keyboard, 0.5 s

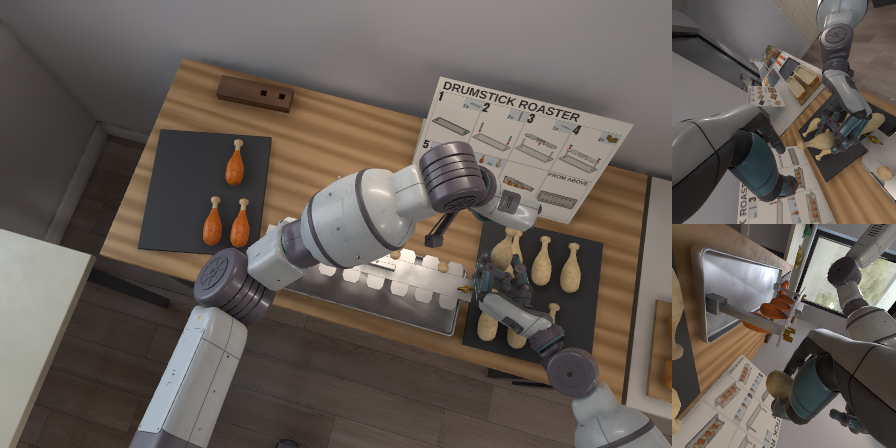R 345 1021 217, 13 26 96, -99 -1 13, 21, tips 21 29 153, 22 85 155, 9 55 79. L 304 887 285, 12 94 32, -96 3 27, 26, tips 22 -26 153, 22 -91 155, 9 -55 93. Base. Camera 1216, 0 96 28, 100 0 0

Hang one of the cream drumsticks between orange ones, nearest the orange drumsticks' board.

R> a47 r43 w43 i13 q1 l2 x15 L> x1
